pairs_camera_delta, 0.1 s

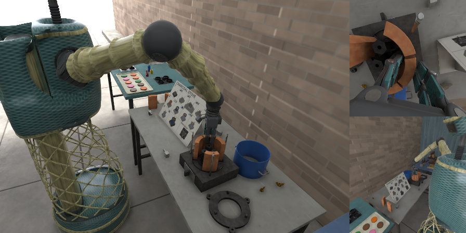R 184 110 1156, -3 84 54, 2 -54 84, 40. Base. Camera 892, 3 -84 -54

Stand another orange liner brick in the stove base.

position x=+0 y=+0 z=+0 rotation rx=+0.2 ry=+0.1 rz=+0.0 grip=+2 | base forward=+0 left=+0 turn_left=+0.0
